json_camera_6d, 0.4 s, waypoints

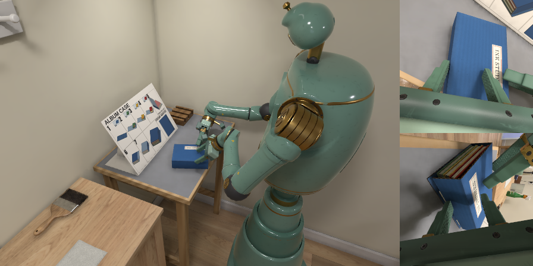R -8 60 1350, -36 89 -28, 0 -30 -95, 51. L -7 109 1266, -67 45 59, 11 -72 68, 60. Base. Camera 1733, 1 -81 -59
{"right": {"position": [-0.008, 0.060, 1.350], "rotation": [0.932, 0.346, -0.112, -0.002, -0.302, -0.953], "gripper": 0.051}, "left": {"position": [-0.007, 0.109, 1.266], "rotation": [-0.734, -0.524, -0.431, 0.115, -0.722, 0.682], "gripper": 0.060}, "base": [0.000, 0.000, 0.000]}

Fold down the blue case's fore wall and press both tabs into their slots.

{"right": {"position": [-0.008, 0.062, 1.347], "rotation": [0.931, 0.346, -0.116, -0.002, -0.312, -0.950], "gripper": 0.051}, "left": {"position": [-0.007, 0.108, 1.266], "rotation": [-0.736, -0.519, -0.434, 0.109, -0.724, 0.681], "gripper": 0.059}, "base": [0.000, 0.000, 0.000]}
